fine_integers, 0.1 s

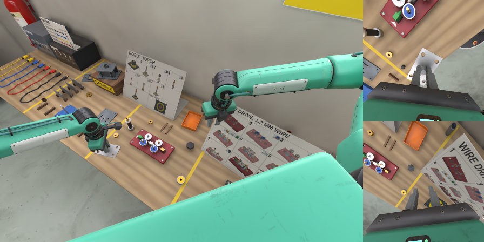R 464 -271 271, 6 0 -100, -3 -100 0, 28. L 565 189 140, 0 1 -100, -98 22 0, 15. Base. Head -18 53. Camera 127 -24 815, 57 -19 -80, -31 -95 0
46359,-27072,27149,31388,-533,938,2811,56494,18919,14013,-19579,24449,102,1485,0,0,0,-3140,9254

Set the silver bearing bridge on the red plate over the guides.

44894,-31974,29657,31224,-2854,918,2811,56495,18924,14050,-19575,24441,114,0,-6,-34,4,-3128,9253
